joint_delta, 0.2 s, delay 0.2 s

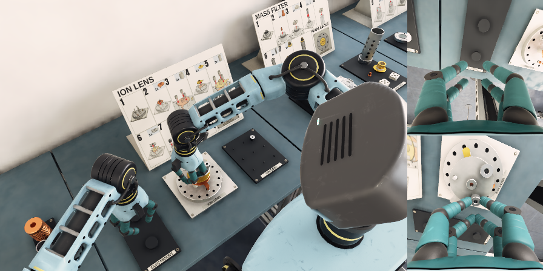R joints 106 3 -114 83 -70 70 55, 448 44 114, -1 0 -100, -95 -32 1, 10, tips 18 -12 130, 19 14 131, -19 5 130, -19 -5 130. L joints 85 67 -81 125 -89 95 -19, 390 239 164, 0 0 -100, 22 -98 0, 25, tips 19 21 131, 19 -21 131, -19 -20 131, -19 20 131. Torso joints 729. Base. Camera 11 264 892, 54 -34 -77, -57 -82 -4

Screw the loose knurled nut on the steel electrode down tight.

R503498498501498497517490t501525485i500463475m500467474r500533475 L500500500500500500500499t500500500i500500500m500500500r500500500 B500500500
